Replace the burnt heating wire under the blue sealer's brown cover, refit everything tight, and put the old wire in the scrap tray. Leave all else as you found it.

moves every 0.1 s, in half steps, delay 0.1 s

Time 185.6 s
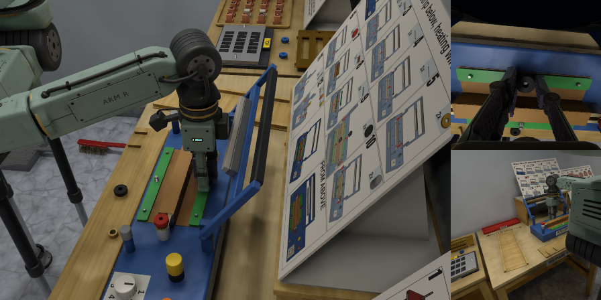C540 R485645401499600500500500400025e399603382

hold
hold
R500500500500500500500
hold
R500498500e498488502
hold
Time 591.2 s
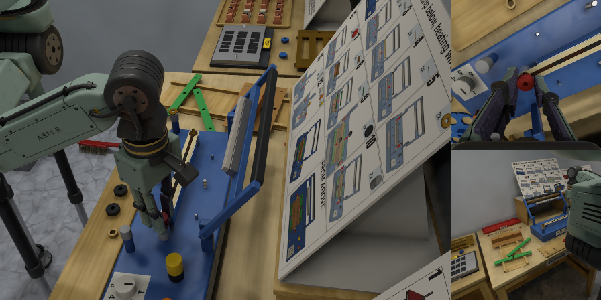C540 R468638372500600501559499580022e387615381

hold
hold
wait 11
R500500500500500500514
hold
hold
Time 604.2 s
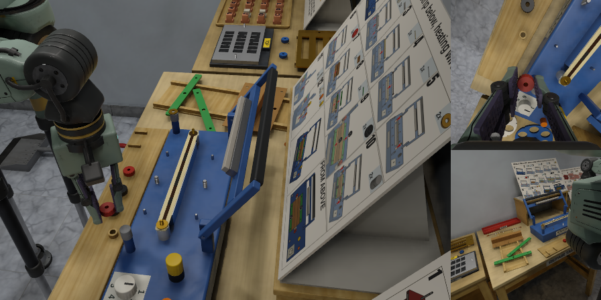C540 R447630370501600500595499532023e360586390

R458522497500536502500
R469536501500536502500
R480544508500536502500e476506509
R482544506500534500500
R485542503500534500500e481524502
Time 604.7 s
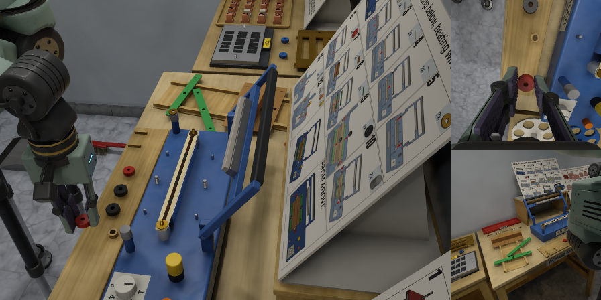C540 R437638370500600500600500497023e350587394

R487544501500534500500
R492544500500532502500
R496540499500528502500
R500540498500526500500
R502536500500524500500
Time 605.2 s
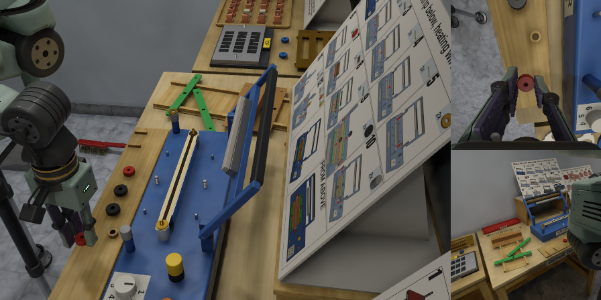C540 R434649371499600500594501467023e347592394

R502534502500522500500e498506500
R500528502
R498522502
R500512502
R500504500
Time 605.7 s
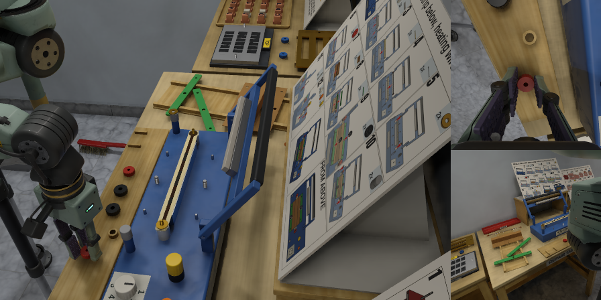C540 R434658371500600501589501454023e347595394

hold
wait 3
R500502500
R500504498
R500504498
R500504500
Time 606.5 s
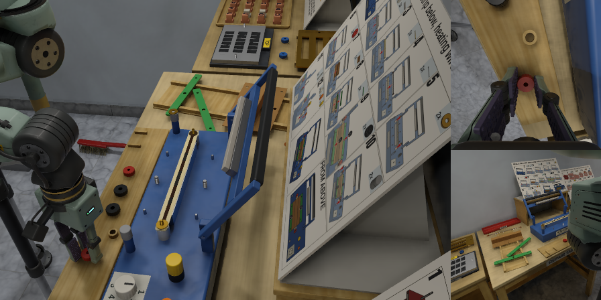C540 R434659371500600500589501454023e347596393

R500506500
R498506500
R498504500500502500500
R500500500500500500500
hold
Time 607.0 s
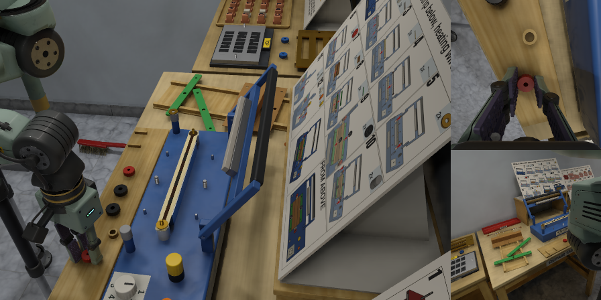C540 R434660371500600500588500453023e347596393

hold
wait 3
R500500500500502500514
R500500500500502500511
hold
hold
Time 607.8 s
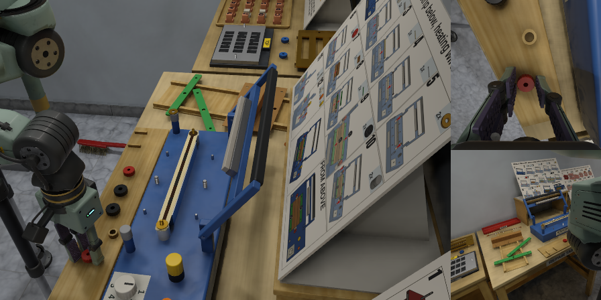C540 R434660371500600500588500453032e347596393

hold
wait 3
R500488500
R502474500
R502466500
R502464500
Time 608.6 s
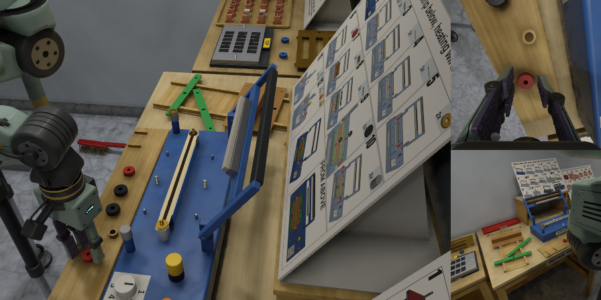C540 R434657371500600500588500453034e347595393

R500464500500510500500
R498462498500522500500e501472506
R498456500500528500500
R500456500500530500492
R502452500500532500500
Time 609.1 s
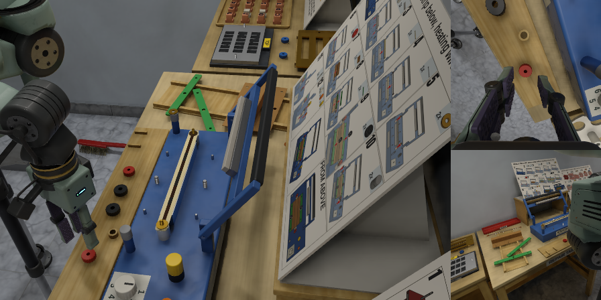C540 R434646371500600500581500442034e347589395

R502450500500532500500e508464512
R506448501500534500500
R514450503500536500500e516480500
R530466503500536500500e530500484
R547484500500536500500
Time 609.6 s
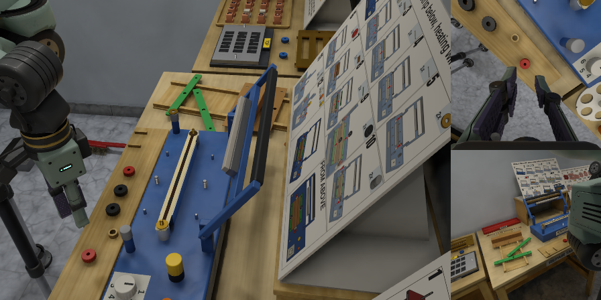C540 R435633371500600500559500419026e349581397

R555498500500534500500
R555502502500534500500
R553502503500534500500
R554500504500536500500e549498484
R553500503500534500500e549510482
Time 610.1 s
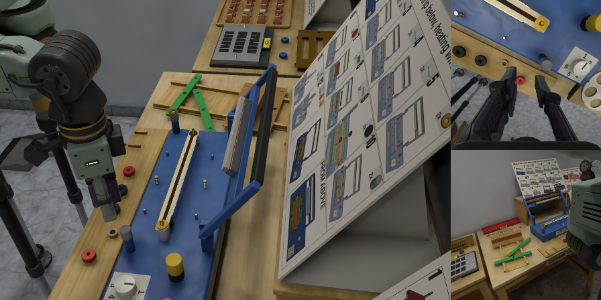C540 R450631371500600500528500404026e362580392

R552500505498534500500
R550498505498532500500
R546498504500530500500
R539510500500528500500
R533520497498524498500
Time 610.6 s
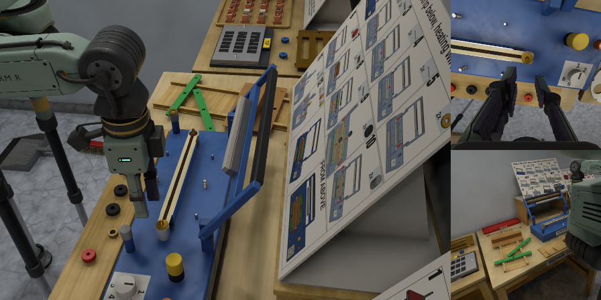C540 R463631373499600500497500400026e376580389

R521526496500514498500
R511530498500504500500
R504530499
R502526500e498506498
R500514500
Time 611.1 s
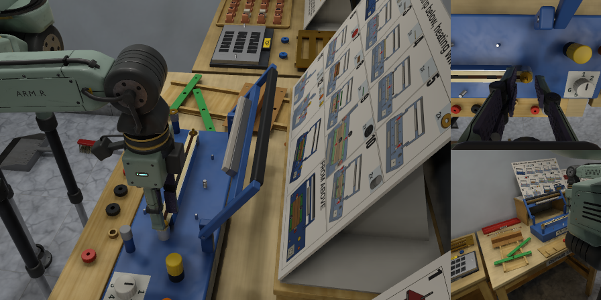C540 R469638372499600500485500401026e380583387

R500504500
hold
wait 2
R498500500
hold
R498500502
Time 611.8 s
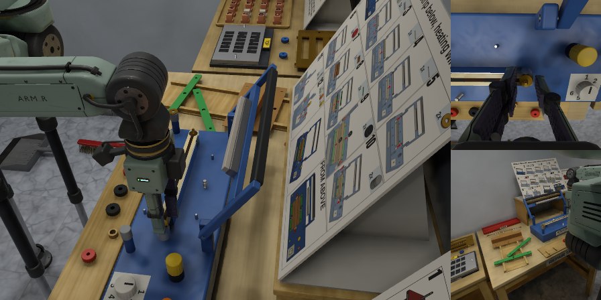C540 R469640372500600500486500401026e380583387

R496502501
hold
R500502500
R500504500
hold
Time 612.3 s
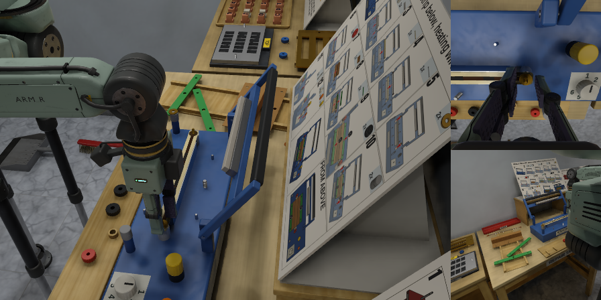C540 R468640372500600500486500401026e379583387

hold
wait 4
R500502498
R498502498
R500502500
R500502500
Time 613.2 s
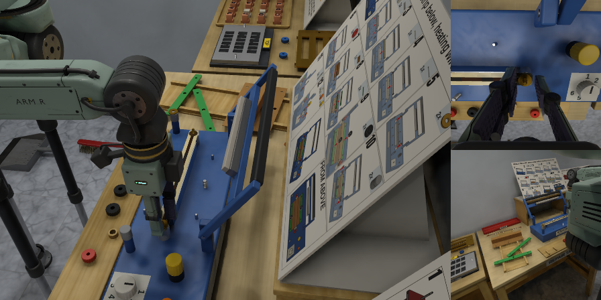C540 R468641372500600500486500401026e379584387

hold
R500504500
hold
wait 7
R500500500500500500488
hold
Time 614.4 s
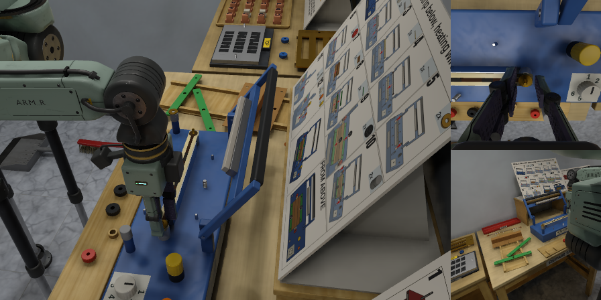C540 R468641372500600500486500401026e379584387

hold
hold
hold
R500500500500500500495
hold
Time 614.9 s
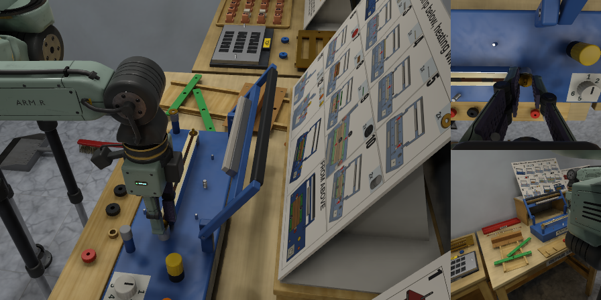C540 R468641372500600500486500401017e379584387

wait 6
R500498500
R502496500
R502494498
R500494498
R500496500
hold
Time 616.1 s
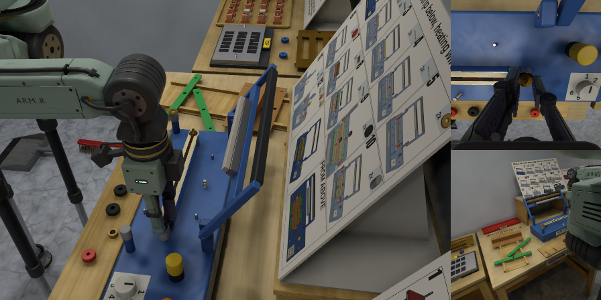C540 R468640372500600500486500401017e379584387

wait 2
R500498500
R500496502
R500494502
R500492500
R500492500
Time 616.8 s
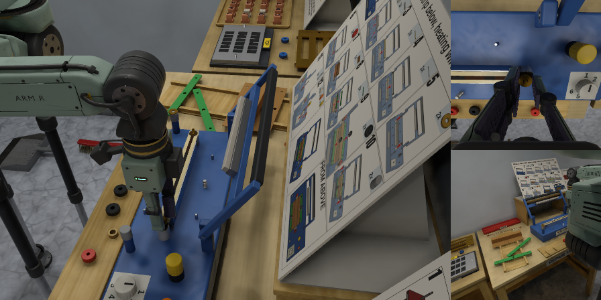C540 R468639372500600500486500401017e379583387

R500494500
R500494500
hold
R500498500
hold
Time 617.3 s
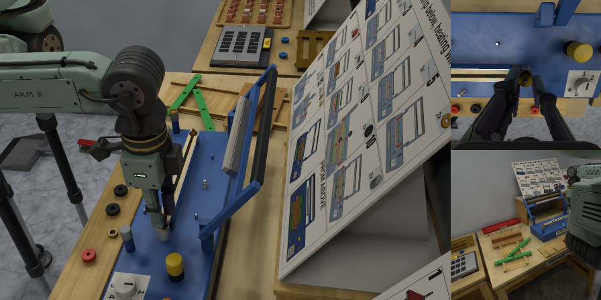C540 R468637372500600500486500401017e379583387

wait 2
R500494500
R500488500
R498484498
R497484497e499486506
R491486494
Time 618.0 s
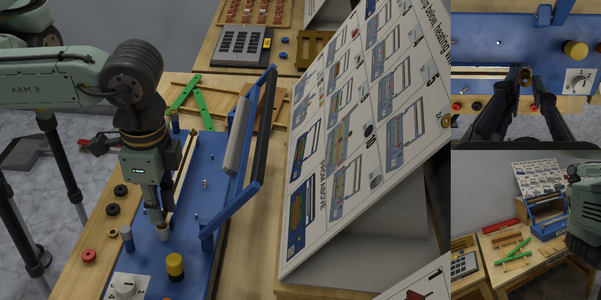C540 R468634372500600500486500401017e379582387

R483488492
R477492491
R476496489
R478498489
R478500489
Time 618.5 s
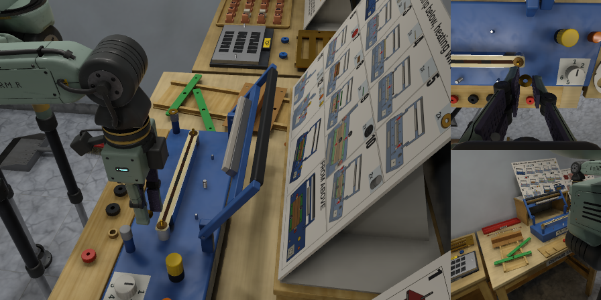C540 R463632369500600500486500401017e375580389

R478500489
R478500487
R480500487
R482500490
R484500490
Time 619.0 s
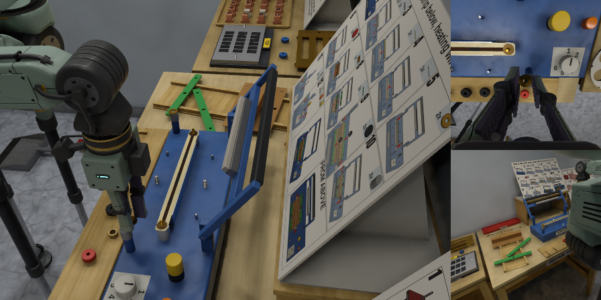C540 R457632366500600500486500401017e371581389

R485498493e489494504
R493498496
R498500500
hold
hold
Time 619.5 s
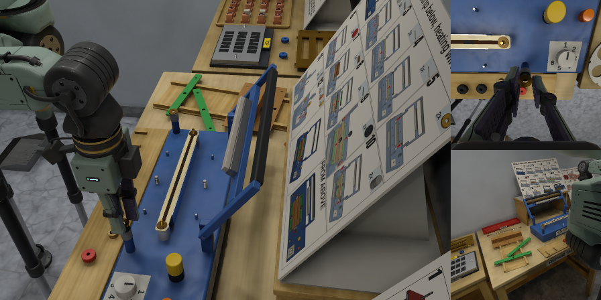C540 R455632365500600500486500401017e368581390

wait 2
R500502500
hold
R502502502
R502504502
R502504500
R500504500
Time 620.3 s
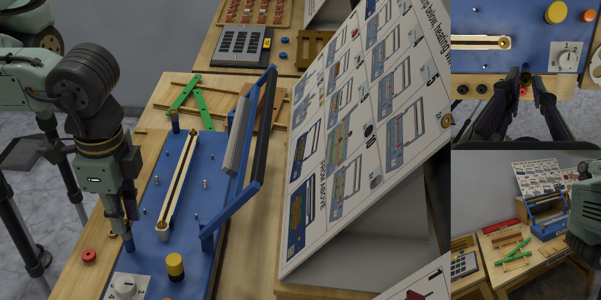C540 R455633365500600500486500401017e368581390

R500504500
R502504500
R502506500
R500506500
R500504500
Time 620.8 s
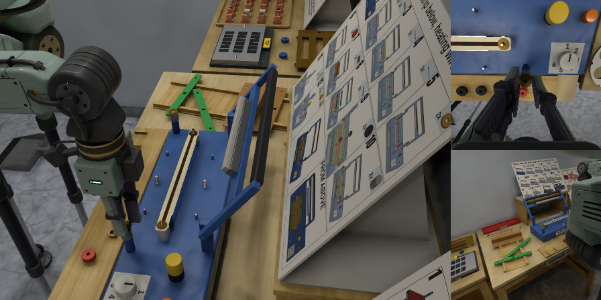C540 R455634365500600500486500401017e369582389

R500504500
R500504500
R500504498
R500504500
R500500500
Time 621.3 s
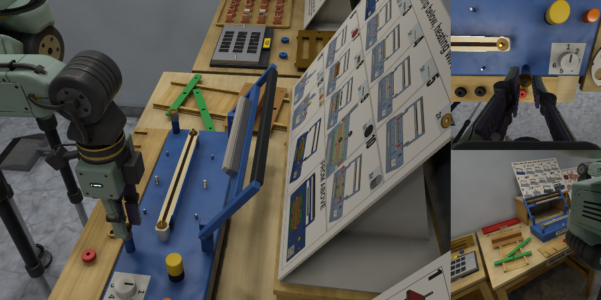C540 R455635365500600500486500401017e368582389

hold
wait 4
R500500500500500500515
R502500500500500500509
hold
R500500500
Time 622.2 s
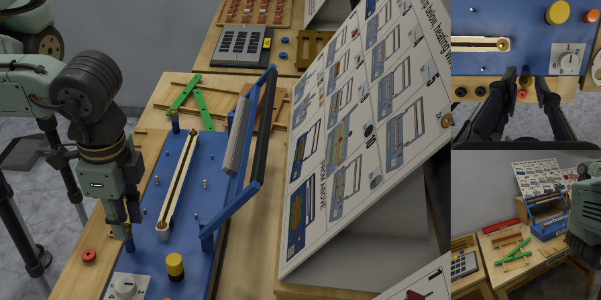C540 R455635365500600500486500401027e369582389

hold
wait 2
R500492500
R500484500
R502480502
R501480504500498500500
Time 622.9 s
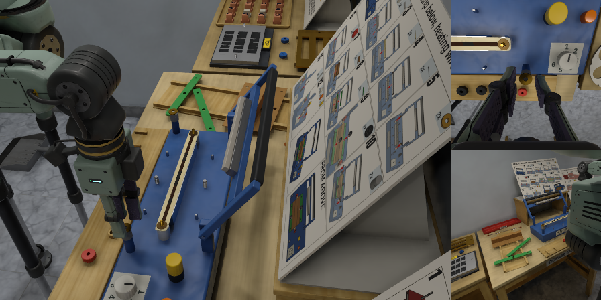C540 R455633365500600500486500401027e369582389

R506486511500488500500
R510492519500478500500
R511496523500474500500
R513498525500470500500e506500499
R514500528500468500500
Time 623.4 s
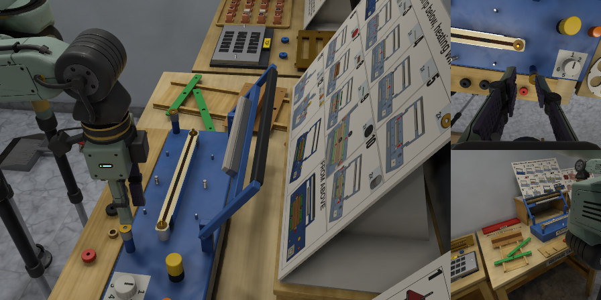C540 R457630370500600500502500400027e370581389

R514502528500468500486
R516504528500468500500
R518504531500466500500e513504495
R516502530500464500500
R514502532500464500500
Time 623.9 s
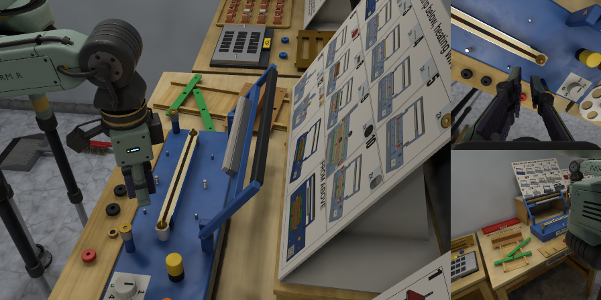C540 R462630378500600499533500406013e373583388

R515502532502464500500
R517502534502464500500e515504497
R517502533500464500500
R515500532500464500500
R515500532500462500500
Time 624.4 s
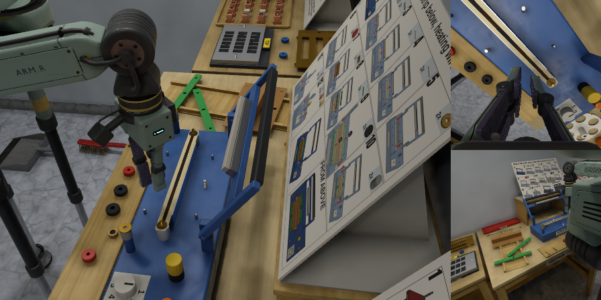C540 R466631386500600500563500423013e376584387

R514500530500464500500e515504497
R514502530500466500500
R515502532502466500500
R516502530502468500500
R514502530500468498500e517504498
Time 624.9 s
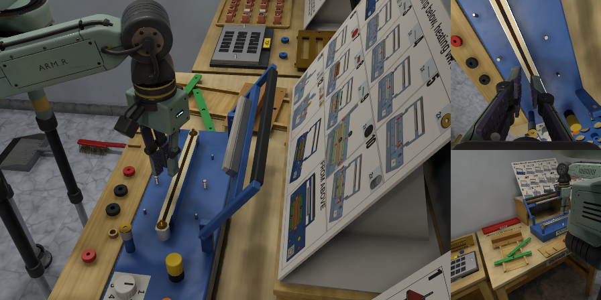C540 R470631395500600500586500448013e381586386

R510506527500468500500
R509510524500470500500
R508514520500472500500
R505516515500474500500
R501520513500478500500e503512497
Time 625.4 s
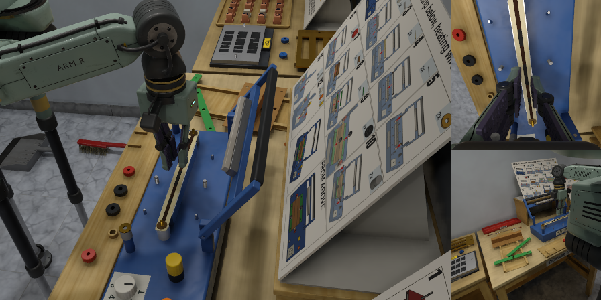C540 R473633402500600500597500475013e386589385

R500520508500484500500
R500518502500492500500
R500518500
hold
R500504500
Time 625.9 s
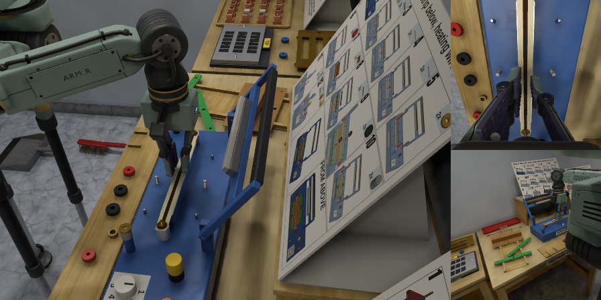C540 R473639403500600500599500484013e386592384

R500500500
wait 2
R500500500500498500497
R498502500502498500507
R498504498
R498506498
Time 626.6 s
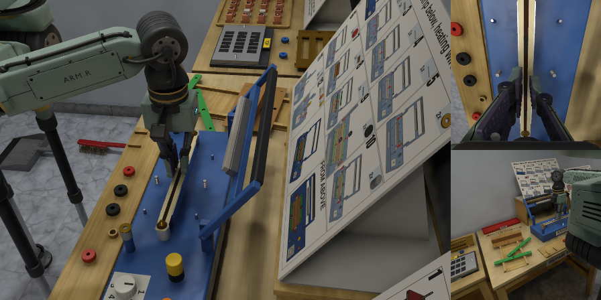C540 R473639403500600500599500485010e386593384

R500506498
R500504498
R500504498
R500504500
R500504500
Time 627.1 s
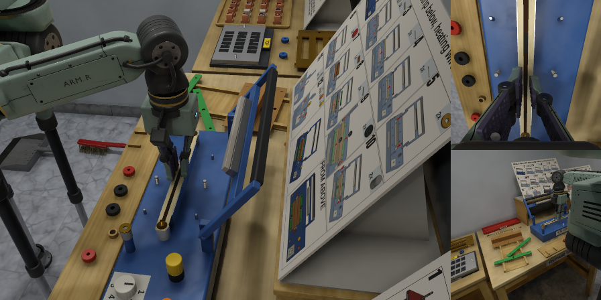C540 R473640402500600501599500485010e386594383

R500504500
hold
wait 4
R498500500
R498502500
hold
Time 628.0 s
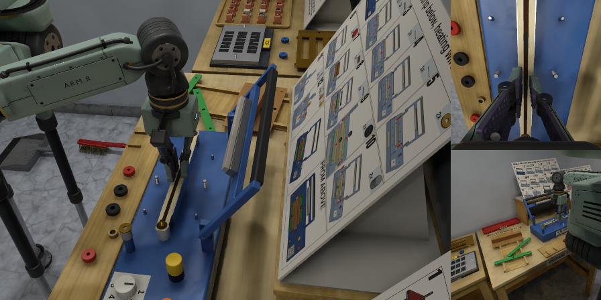C540 R473641402500600501599500485010e386594383

R500502502
R502502500
R502502500
hold
R500502500
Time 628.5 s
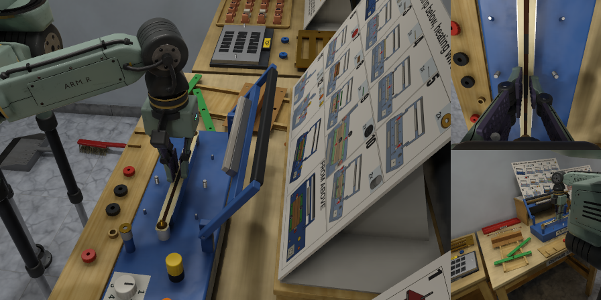C540 R473641402500600500599500485010e386595383

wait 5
R500502500500500500495
R500502500500500500495
R500502500500500500495
hold
R500502500500500500494
hold
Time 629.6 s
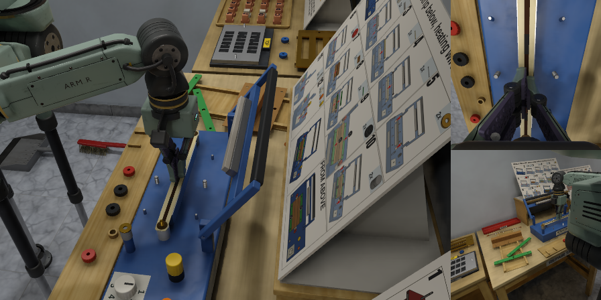C540 R473641402500600500599500485000e386595383

hold
hold
hold
hold
hold
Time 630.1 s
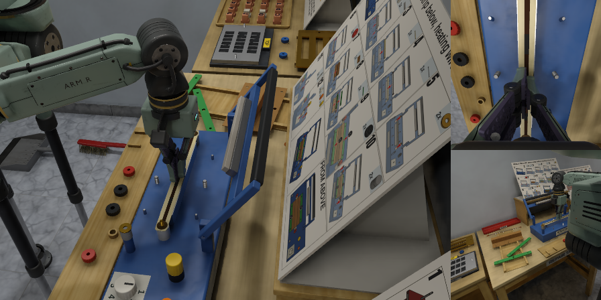C540 R473641402500600500599500485000e386595383

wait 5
R500500500
R500498500
Re498492502
R500496498
R500496498
R500502502
hold
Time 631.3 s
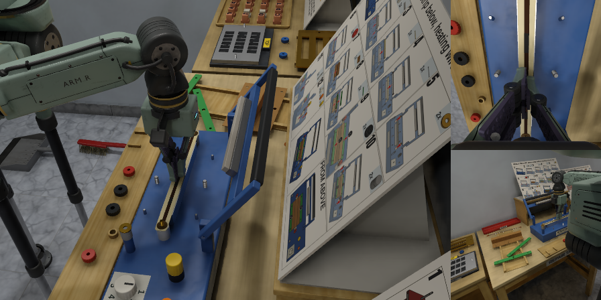C540 R473641402500600500599500485000e385594384

hold
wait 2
R500496500
R500496500500500500514
R500496500500500500507
hold
